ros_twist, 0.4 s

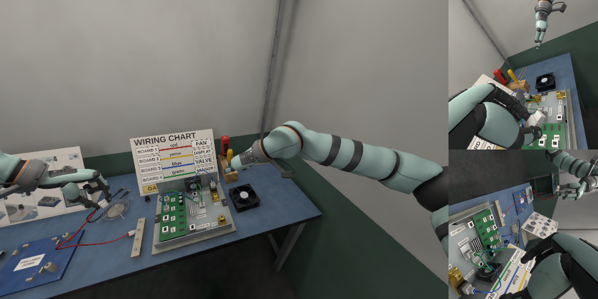R 494 -20 306, 54 17 -83, -30 96 0, 33, tips 13 8 104, 12 71 106, 6 37 62. L 341 311 335, -10 -26 -96, -81 58 -8, 4, tips 18 -28 104, 17 -50 106, 5 -38 53. Base. Camera 122 4 643, 82 3 -57, 3 -100 0

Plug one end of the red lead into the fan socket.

right_twist: {linear: {x: 0.000, y: 0.000, z: 0.000}, angular: {x: 0.00, y: 0.00, z: 0.00}}
right_gripper: {position: 0.034}
right_thumb: {thumb_x: 0.000, thumb_y: 0.000, thumb_z: 0.000}
right_index: {index_x: 0.000, index_y: 0.000, index_z: 0.000}
right_middle: {middle_x: 0.000, middle_y: 0.000, middle_z: 0.000}
left_twist: {linear: {x: 0.059, y: -0.088, z: 0.175}, angular: {x: 0.05, y: 0.15, z: -0.14}}
left_gripper: {position: 0.000}
left_thumb: {thumb_x: -0.004, thumb_y: 0.001, thumb_z: 0.000}
left_index: {index_x: 0.002, index_y: 0.005, index_z: -0.004}
left_middle: {middle_x: 0.000, middle_y: 0.000, middle_z: 0.000}
cmd_vel: {linear: {x: 0.000, y: 0.000}, angular: {z: 0.000}}
